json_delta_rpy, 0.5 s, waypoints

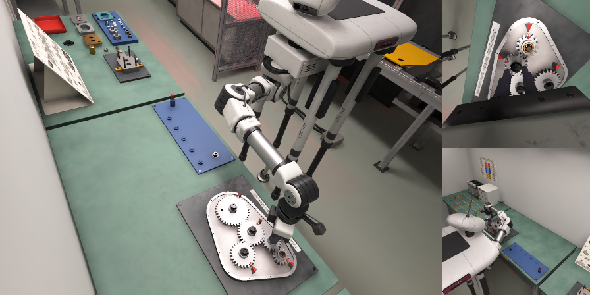R 597 494 81, 0 0 -100, 78 62 0, 24. Base. Camera 1021 680 832, -45 -53 -72, -84 53 13

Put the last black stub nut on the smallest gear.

{"arm": {"position": {"x": -8.9, "y": -85.8, "z": 9.1}, "rotation": {"roll": -0.3, "pitch": 0.2, "yaw": 29.6}}, "base": {"forward": 0.1, "left": 0.0, "turn_left": 0.0}}
